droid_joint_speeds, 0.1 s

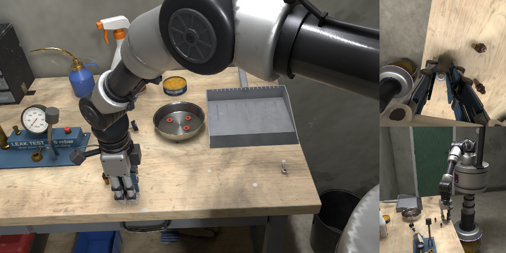R joints -55 78 59 1 42 144, 373 499 21, 0 2 -100, 100 1 0, 24. Torso joints 255. Camera -144 309 657, 76 4 -65, 0 -100 -7

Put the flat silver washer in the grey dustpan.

[-0.01, -0.14, 0.14, 0.00, -0.01, 0.01, 0.82, 0.000]
